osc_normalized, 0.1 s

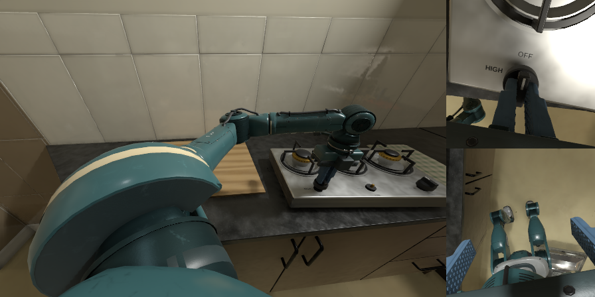R 403 -107 479, 0 0 -100, 0 -100 0, 110. L 529 214 123, 0 -1 -100, 87 -49 0, 11. Base. Head 60 34. Camera 73 77 480, 41 72 -56, 87 -50 0

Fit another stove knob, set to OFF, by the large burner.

[0.000, 0.000, 0.000, 0.000, 0.000, 0.000, -1.00, 0.000, 0.000, -0.015, 0.000, 0.000, 0.000, 1.00, 0.000, 0.000, 0.000, 0.000, 0.000]
